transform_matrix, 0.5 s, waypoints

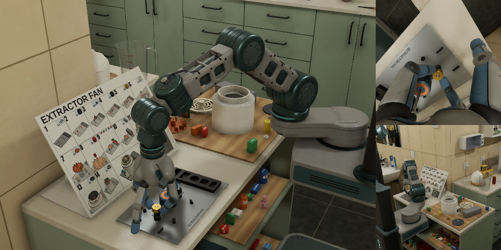R 394 519 49, 0 0 -100, 100 6 0, 19, tips 0 -21 158, 98 0 155, 0 17 156, -100 0 155. Base. Camera -175 1286 797, 46 -75 -47, -86 -51 -1
matrix: -0.065 0.998 -0.002 0.394 0.998 0.065 -0.001 0.519 0.000 -0.002 -1.000 0.049; gripper: 0.019; thumb: 0.000 -0.021 0.158; index: 0.098 0.000 0.155; middle: 0.000 0.017 0.156; ring: -0.100 0.000 0.155
base: 0.000 0.000 0.000

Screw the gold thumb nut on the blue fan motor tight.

matrix: -0.073 0.997 -0.002 0.393 0.997 0.073 0.000 0.519 0.001 -0.002 -1.000 0.049; gripper: 0.000; thumb: 0.000 -0.007 0.152; middle: 0.000 0.002 0.148; ring: -0.098 0.000 0.156
